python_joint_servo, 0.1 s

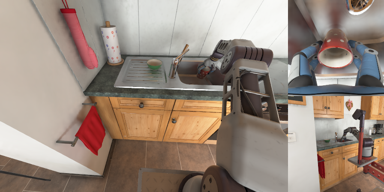R joints 22 66 38 9 53 -110, 1141 -294 814, 40 -3 -92, 9 100 1, 61, tips 19 -39 146, 18 38 147, -18 37 146, -18 -39 146. Torso joints 284. Base. Camera 328 195 1260, 72 4 -69, 6 -100 0
arm.servo_j([0.376, 1.160, 0.658, 0.149, 0.934, -1.921])
arm.gripper.move(0.061)
arm.move_thumb(0.019, -0.039, 0.146)
arm.move_index(0.018, 0.038, 0.147)
arm.move_middle(-0.018, 0.037, 0.146)
arm.move_ring(-0.018, -0.039, 0.146)
torso.move(0.284)
base.move(0.000, 0.000, 0.000)

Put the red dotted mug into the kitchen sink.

arm.servo_j([0.376, 1.187, 0.684, 0.156, 0.877, -1.931])
arm.gripper.move(0.046)
arm.move_thumb(0.018, -0.018, 0.142)
arm.move_index(0.020, 0.007, 0.139)
arm.move_middle(-0.016, 0.006, 0.138)
arm.move_ring(-0.016, -0.009, 0.139)
